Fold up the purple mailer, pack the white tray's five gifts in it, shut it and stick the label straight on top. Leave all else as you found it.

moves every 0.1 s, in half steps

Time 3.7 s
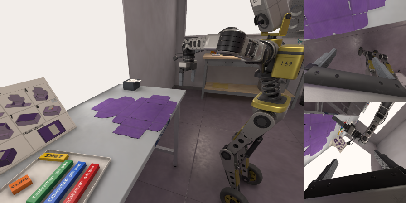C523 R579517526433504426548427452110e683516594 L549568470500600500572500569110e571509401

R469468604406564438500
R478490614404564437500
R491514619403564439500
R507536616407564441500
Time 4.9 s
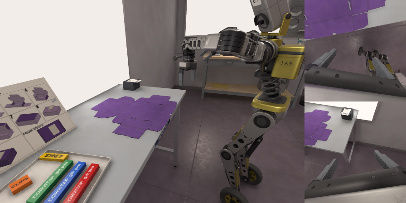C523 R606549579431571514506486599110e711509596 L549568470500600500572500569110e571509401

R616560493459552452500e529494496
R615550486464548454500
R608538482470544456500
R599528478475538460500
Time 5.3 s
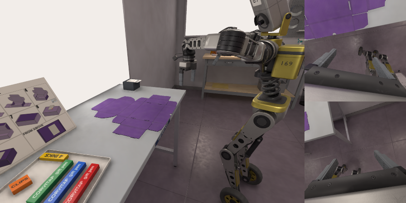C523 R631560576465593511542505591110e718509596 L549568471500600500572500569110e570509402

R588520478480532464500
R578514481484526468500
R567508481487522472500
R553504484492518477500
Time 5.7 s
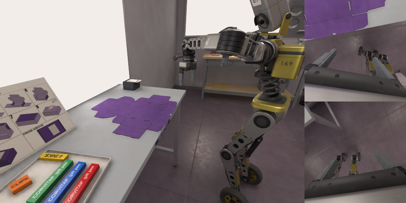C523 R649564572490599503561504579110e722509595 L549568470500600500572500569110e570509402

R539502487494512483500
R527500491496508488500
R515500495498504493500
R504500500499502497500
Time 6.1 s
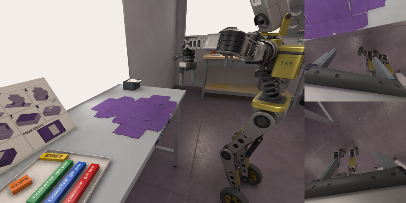C523 R655564570500600500567500574110e723509595 L549568470500600500572500569110e570509402

hold
hold
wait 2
L502502501501498498500
L502504501503496497500
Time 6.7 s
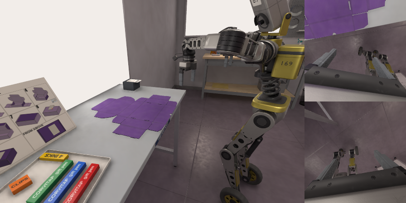C523 R655564570500600500567500574110e723509595 L549568471500600501572500569110e570509401

L504506500505492498500
L507508503506490496500
L510510506507488492500e502516494
L512512509508486490500e501526492
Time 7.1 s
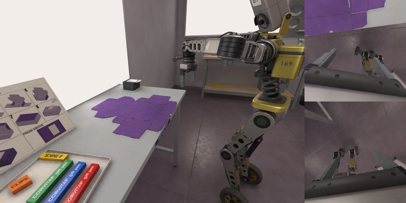C523 R655564570500600500567500574110e723509595 L551570471504600505567494574110e571514400

L516512513511486489500e499540491
L521516519511486487500e498544495
L526516527512486485500e494550500
L530516533513486484500e493554508
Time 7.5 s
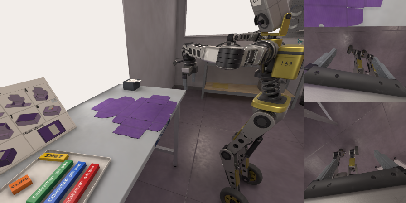C523 R656564570500600500567500574110e723509595 L555573475512598514557481580110e570523399

L533512543513488484500e489556513
L539510549512490481500e485554522
L544504558511492483500e482550530
L550502564509496482500e478550541
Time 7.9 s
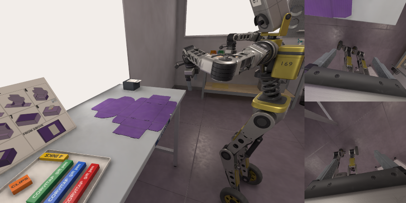C523 R655564570500600500567500574110e723510595 L563575486523594524547467582110e567535403

L555496568509500482500e476546551
L560490572506502483500e474542563
L565486570505506487500e473530571
L567482566501508492500e471518575
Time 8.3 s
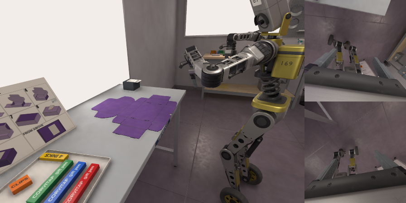C523 R655564570500600500567500574110e723509595 L576573501535589528544458579110e561544417

L569478561498510495500e472506579
L568476556497512497500e474494584
L567476549496514500500e476484583
L566478540493514506500e480472585
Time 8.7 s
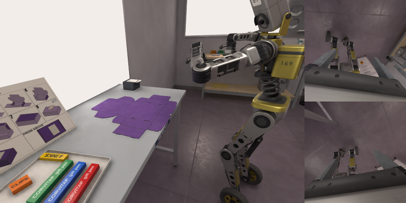C523 R655564570500600500567500574110e723509595 L591568514539589522550459576110e555543435

L561480532491512512500e484464580
L555484525491510513500e490460576
L547488518490510515500e496452571
L541490511490508520500e501446569
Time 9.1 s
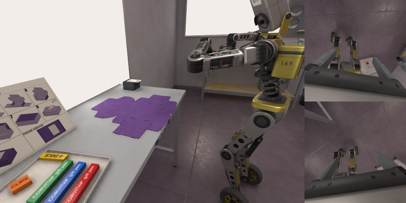C523 R655564570500600500567500574110e723509595 L603565519531594512560471574110e553534452

L534492507491506522500e504446562
Re500506500 L526496504492504521500e508448552
L516496502492502521500e509446542
L511498500493502519500e512452537
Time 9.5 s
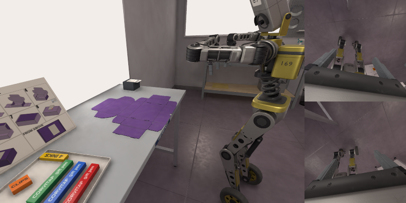C523 R655564570500600500567500574110e723509595 L609564520515599505566486574110e555522464

L509498499494502517500e513460533
L504500500496500516500e513464527
L503500499497500514500
L501500498498500510500e509478514
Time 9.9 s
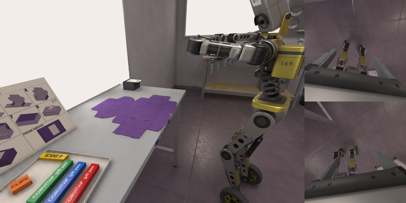C523 R655564570500600500567500574110e723509595 L611564520503600501567497574110e557515470

L501500498498500506500
L501500498499500504500
hold
hold
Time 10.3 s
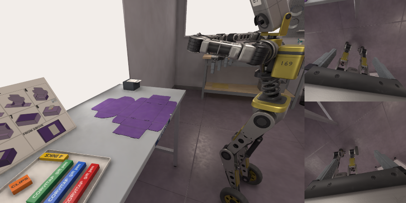C523 R655564570500600500567500574110e723510595 L611564520500600500567500574110e558513471

B500500502
B500500506
B500500513
B500500520
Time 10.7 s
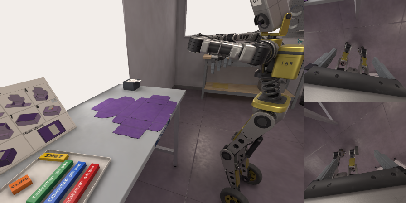C523 R654564569500600500566500575110e721510596 L610564519500600500566500575110e558513469

B500500527
B500500534
B500500541
R499500497 L498500499 B500500547
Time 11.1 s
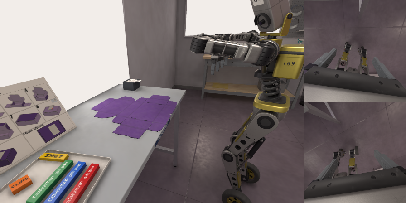C523 R644564567500600500558500582110e709510600 L606564512500600500558500581110e559513457

B500500552
L500500500500498500500 B500500557
L500500500 B500500562
B500500567
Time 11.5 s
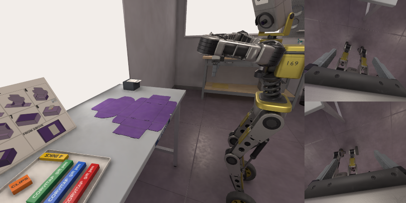C523 R629564560500600500543500590110e687509603 L601564499500600500542500591110e564513437

B500500571
R498500499 B500500574
R498500499500498500500 B500500577
Re501492498 B500500580
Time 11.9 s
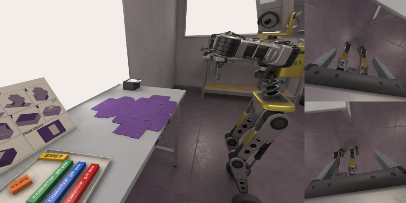C523 R614564549500600500525500597110e658509603 L598564484500600500524500597110e576513413

L501500498 B500500582
B500500583
B500500584
B500500584
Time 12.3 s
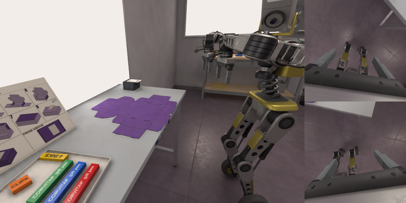C523 R596564529500600500496500600110e627508594 L599564462500600500496500600110e595513390

B500500583
B500500582
B500500580
B500500578
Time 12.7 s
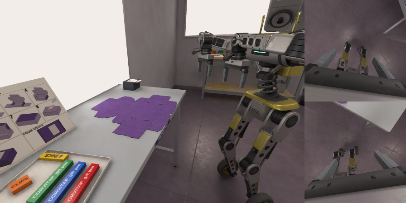C523 R586564510500600500474500597110e599508578 L604564445500600500474500597110e619513373

B500500576
B500500572
B500500568
B500500564
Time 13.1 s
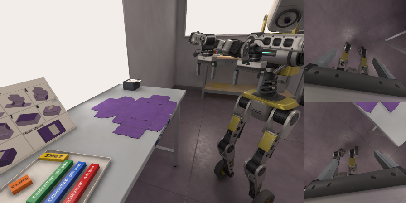C523 R581564486500600500451500587110e579508559 L614564428500600500451500587110e643513363

R499500502 B500500559
B500500553
L499500502 B500500548
B500500542
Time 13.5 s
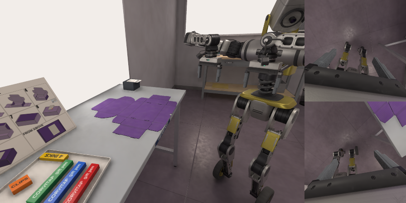C523 R581564471500600500437500577110e566508542 L623564419500600500437500578110e663513359

B500500536
B500500529
R501500503500502500500 B500500522
B500500515
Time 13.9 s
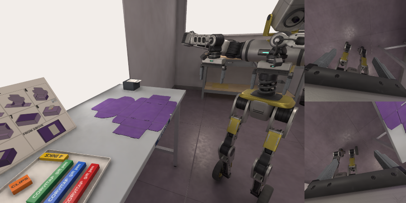C523 R582564462500600500430500572110e561509531 L628564414500600500430500571110e673513358

R499500502 L497498501500502500500 B500500509
B501500503
L500500500 B507500500
B515500500
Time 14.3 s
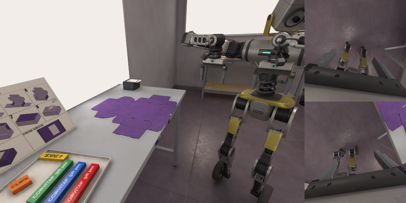C523 R581564461500600500429500571110e559509529 L628563413500600500430500571110e674513358

B524500500
B531500500
B539500500
B545500500
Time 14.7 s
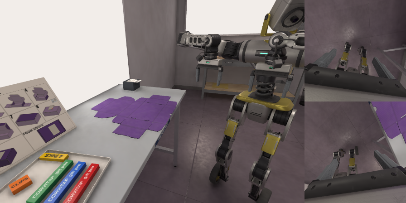C523 R571564452500600500429500571110e550509521 L619563405500600500430500571110e665513349

B552500500
B557500500
B561500501
B565500501
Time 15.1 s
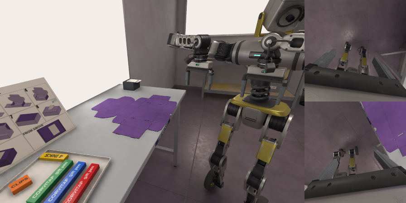C523 R553564436500600500429500571110e531509504 L600564388500600500429500571110e646513333

B568500500
B569500500
B570500500
B570500500
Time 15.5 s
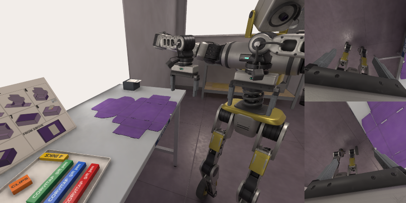C523 R530564416500600500429500571110e508509484 L577564368500600500429500571110e623513313

B569500500
B567500501
B563500501
B559500500
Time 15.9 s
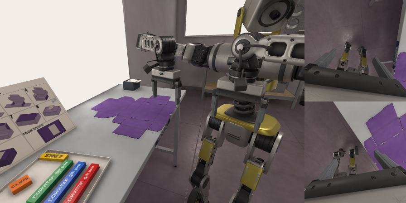C523 R508564396500600500429500571110e486509465 L555564349500600500429500571110e601513294

B554500500
B549500500
B543500500
B535500500
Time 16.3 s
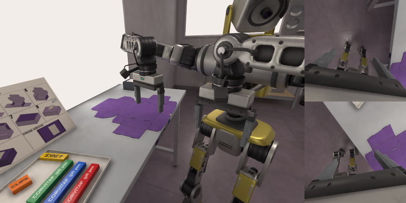C523 R493564383500600500429500571110e469509451 L540564336500600500429500571110e585513279

B527500500
B520500500
B512500500
B504500499
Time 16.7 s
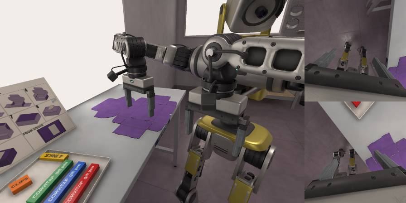C523 R484564375500600500429500571110e462509444 L531564328500600500429500571110e578513273

B500500494
B499500487
B500500478
B501500469
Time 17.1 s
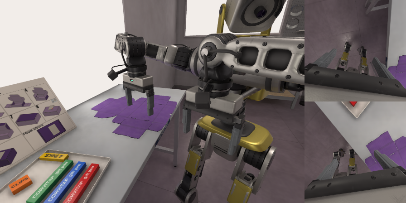C523 R484564378500600500431500573110e465509449 L530564330500600500431500573110e574513274

L499500502 B501500461
R499500502 B500500453
B500500446
B500500440
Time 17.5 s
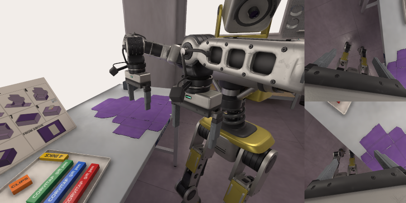C523 R483564393500600500443500582110e474509464 L521564338500600500443500582110e557513275

L498500499 B500500435
B500500430
B500500426
B500500422
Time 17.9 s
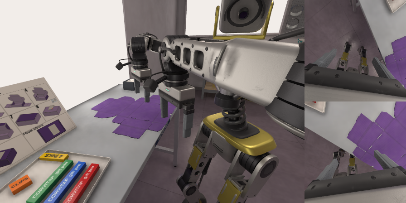C523 R485564413500600500461500592110e491509485 L511564351500600500461500592110e533513283

R502500501 B500500420
B500500418
B500500418
B500500419
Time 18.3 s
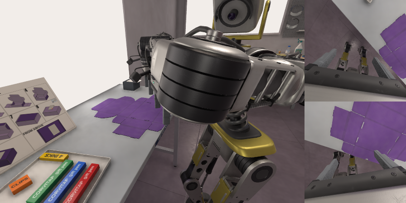C523 R493564435500600500485500599110e517509503 L503564369500600500485500599110e508513297

B500500420
B500500422
B500500426
B500500430
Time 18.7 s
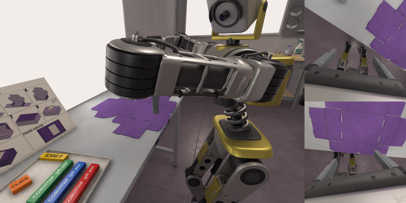C523 R506564454500600500509500600110e545509515 L500564387500600500509500600110e487513316

B500500435
B500500440
B500500447
B500500454
